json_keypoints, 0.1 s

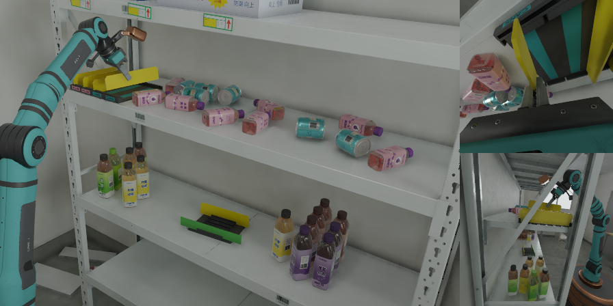R 802 60 595, 48 -28 -83, 46 89 -3, 3. Base. Camera -661 -961 1043, 85 33 -40, 38 -92 5
{"arm": {"points": [744.3, 93.5, 694.2, 796.9, 49.7, 595.0, 807.6, 70.3, 594.3]}, "base": [0.0, 0.0, 0.000]}

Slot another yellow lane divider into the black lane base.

{"arm": {"points": [775.7, 114.0, 688.2, 831.8, 85.8, 585.4, 837.5, 105.2, 585.2]}, "base": [0.0, -0.1, 0.000]}
